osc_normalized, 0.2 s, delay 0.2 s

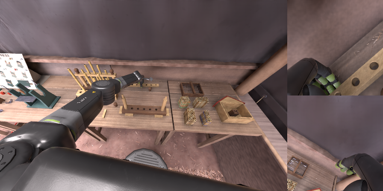R 412 -395 630, 0 0 -100, 100 0 0, 96, tips 15 -12 123, 21 106 124, 4 106 125, -13 107 122, -28 104 102. L 691 139 18, 6 0 -100, -100 -3 -6, 26, tips 15 -21 125, 21 -63 126, 4 -61 125, -13 -59 122, -28 -58 109. Base. Head 10 52. Camera 67 11 666, 60 11 -79, 17 -98 0

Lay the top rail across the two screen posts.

[-0.005, 0.002, 0.002, 0.000, 0.000, 0.000, -1.00, 0.000, 0.000, 0.000, 0.000, 0.000, 0.000, 0.000, 0.000, 0.000, 0.000, 0.000, 0.000, 0.000, 0.000, 0.000, -0.134, -0.028, 0.217, 0.000, 0.000, 0.000, 0.81, 0.000, 0.000, 0.000, 0.003, 0.007, -0.003, -0.003, 0.008, 0.005, 0.000, 0.000, 0.000, 0.000, 0.000, 0.000, 0.000, 0.000, 0.000, 0.000, 0.000]
